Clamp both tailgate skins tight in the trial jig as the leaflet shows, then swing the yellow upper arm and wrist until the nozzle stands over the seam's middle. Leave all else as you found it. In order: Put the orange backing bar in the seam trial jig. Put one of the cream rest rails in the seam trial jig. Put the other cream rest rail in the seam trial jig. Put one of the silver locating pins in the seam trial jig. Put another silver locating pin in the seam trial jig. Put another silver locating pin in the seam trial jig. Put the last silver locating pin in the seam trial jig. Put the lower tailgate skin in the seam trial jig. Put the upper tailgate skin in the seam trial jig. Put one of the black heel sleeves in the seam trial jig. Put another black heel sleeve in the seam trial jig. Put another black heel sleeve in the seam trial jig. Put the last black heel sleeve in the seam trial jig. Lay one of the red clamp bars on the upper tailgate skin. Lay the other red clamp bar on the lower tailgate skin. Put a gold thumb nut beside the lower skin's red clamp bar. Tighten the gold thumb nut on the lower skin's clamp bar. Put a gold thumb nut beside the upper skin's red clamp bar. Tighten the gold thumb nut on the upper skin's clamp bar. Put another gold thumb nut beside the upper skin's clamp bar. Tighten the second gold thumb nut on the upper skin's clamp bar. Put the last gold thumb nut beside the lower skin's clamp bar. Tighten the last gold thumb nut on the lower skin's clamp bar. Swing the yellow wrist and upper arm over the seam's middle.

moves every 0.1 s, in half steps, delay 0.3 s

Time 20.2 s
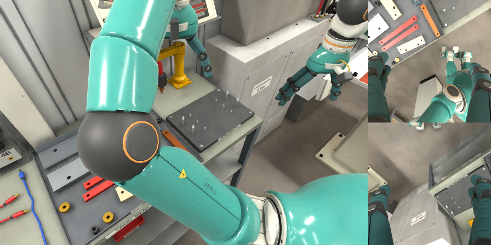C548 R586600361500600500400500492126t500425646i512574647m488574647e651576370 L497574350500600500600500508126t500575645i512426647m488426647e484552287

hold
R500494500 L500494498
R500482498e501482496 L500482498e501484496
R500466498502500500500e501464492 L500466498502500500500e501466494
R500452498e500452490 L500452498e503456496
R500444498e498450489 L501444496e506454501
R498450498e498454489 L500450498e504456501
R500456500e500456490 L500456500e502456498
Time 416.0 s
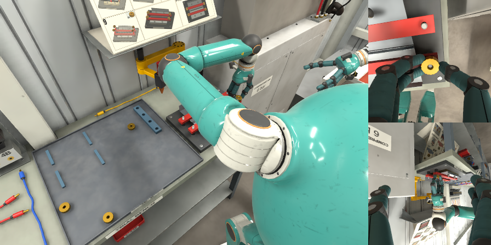C548 R633634430417556502498500400126t500425646i512574647m488574647e714633370 L559654422500600499598500520020t500522645i512485646m488485646e494596386

L504500501500602500500
L504502499500602498500
L504502499500600498500
L504500499500600500500
L505500497500602500500
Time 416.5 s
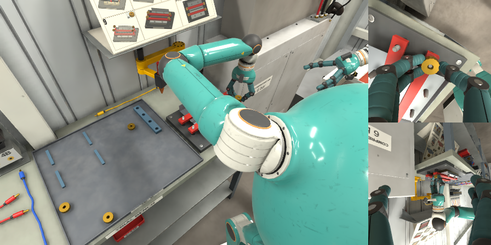C548 R633634430417556502498500400126t500425646i512574647m488574647e714633370 L559654423500600499579500439020t500522645i512485647m488485646e494595386

L505502497500604500500
L505500497500602500500e502490500
L505500497498602500500e502490500
L503502496498600500500e500494500
L503502496498598500500
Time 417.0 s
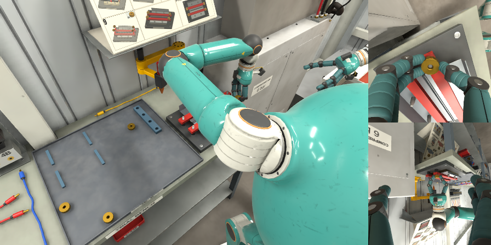C548 R633634430417556502498500400126t500425646i512574647m488574647e714633370 L559654423499600500496500400020t500522645i512485647m488485646e495593387

L503500496500580500500
L501502496500558500500
L500502498498532500500
hold
hold
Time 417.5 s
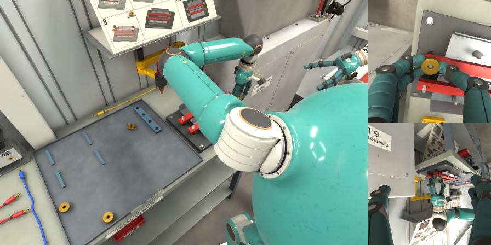C548 R633634430417556502498500400126t500425646i512574647m488574647e714633370 L559654423499600501427500432020t500522645i512485647m488485646e494592387

L501500496500500500500t500489496i500510496m500510496
Lt500496499i500504499m500503499
L500502498t500501500i500499500m500499500
Lt500502500i500498500m500498500
Lt500503500i500497500m500497500
Lt500504500i500496500m500496500
Lt500506500i500490500m500491500
Lt500502500i500492500m500490500
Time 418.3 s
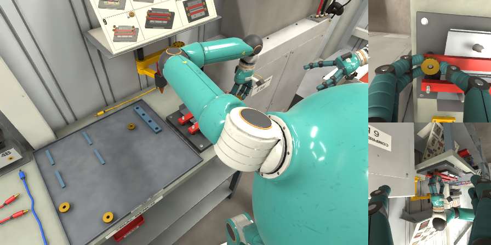C548 R633634430417556502498500400126t500425646i512574647m488574647e714633370 L559654423499600500424500436025t500524645i512482647m488482646e495592387

Lm500494500
Lm500498500
L500498500500496500500t500499500
L500498500500480500500
L500500500500456500500
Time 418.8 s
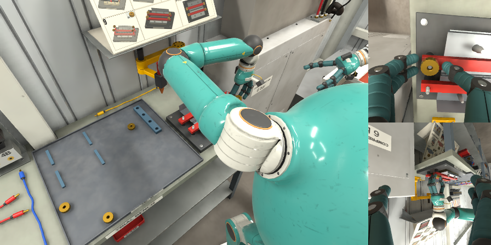C548 R633634430417556502498500400126t500425646i512574647m488574647e714633370 L560655423499600500424499436038t500528645i512474647m488473646e495592387

L500500500500430500500
L500500500500410500500
L500500500500402500500
L500500500500400500500
L498500500500400500500
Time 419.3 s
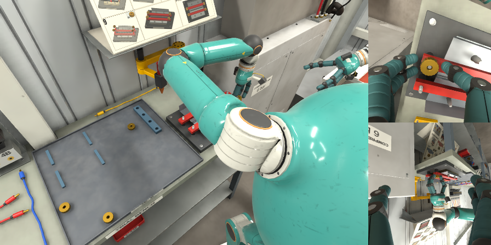C548 R633634430417556502498500400126t500425646i512574647m488574647e714633370 L559654423500600500455500411037t500528645i512473647m488473646e495593387

L498500500500400500500
L500500500500400500500
L500500500502400500500
L500500500502400500500
L500498498500400500500
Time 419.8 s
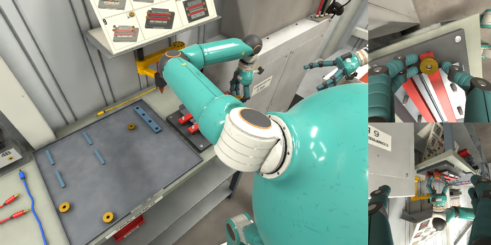C548 R633634430417556502498500400126t500425646i512574647m488574647e714633370 L559654422500600499555499416037t500528645i512473647m488473646e494594386

L500500498500398500500e500498500
L500502500500398500500
L500500500500400500500
L500500500500400500500
L500500500500400500500
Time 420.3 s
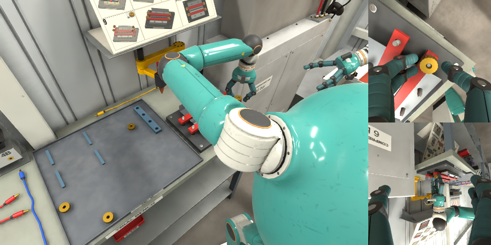C548 R633634430417556502498500400126t500425646i512574647m488574647e714633370 L559654422500600500599500486037t500528645i512473647m488473646e494595386

L498500500500400500500
L498500500500400500500
L500500502500400500500
L502500502500400500500
L500500500500400500500
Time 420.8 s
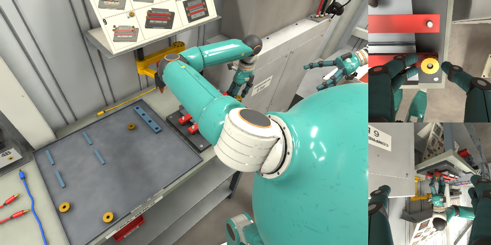C548 R633634430417556502498500400126t500425646i512574647m488574647e714633370 L559654422500600500569500573037t500528645i512473647m488473646e494597386

L500500500500398500500
L500500500500400500500
L500500500500400500500
L500500498500400500500e500502500
L500500498500400500500e500502500
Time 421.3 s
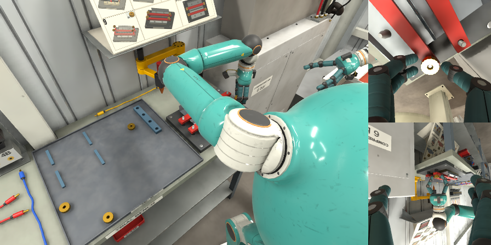C548 R633634430417556502498500400126t500425646i512574647m488574647e714633370 L560654423500600500481500598037t500528645i512473647m488473646e494599386

L500500500500400500500e500506500
L500500502500398500500
L502500502500402500500
L502498500500422500500
L500500498500444500500
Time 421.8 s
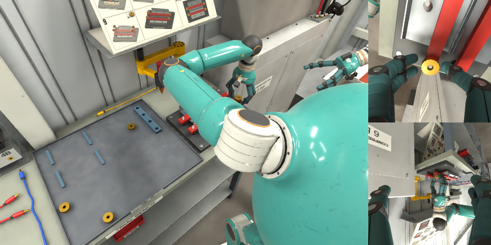C548 R633634430417556502498500400126t500425646i512574647m488574647e714633370 L560654423500600500409500542037t500528645i512473647m488473646e494601386

L500500498500468500500
hold
hold
L500500502t500496500i500505500m500504500
L498500502m500505500
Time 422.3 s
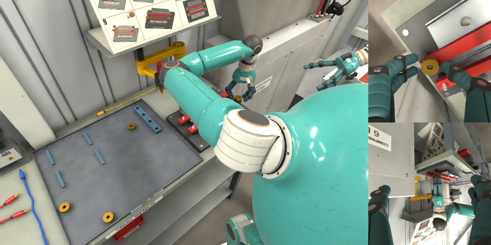C548 R633634430417556502498500400126t500425646i512574647m488574647e714633370 L560654423500600500401500488037t500528645i512473647m488473646e495602386

Lt500495500i500506500
Lt500496500i500506500m500505500
Lt500496500i500506500m500505500
Lt500498500i500506500
Lt500501500i500506500m500505500
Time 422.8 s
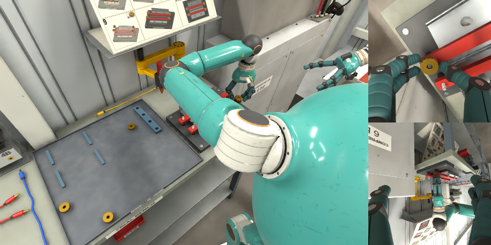C548 R633634430417556502498500400126t500425646i512574647m488574647e714633370 L559654423500600500401500489028t500524645i512478647m488478646e495602385

Lt500497499i500503499m500502499
L500500502500504500500t500491497i500507497m500506498
L500500502500520500500t500484494i500510495m500509496
L500500500500542500500t500483494i500512495m500511496
L500498500500570500500
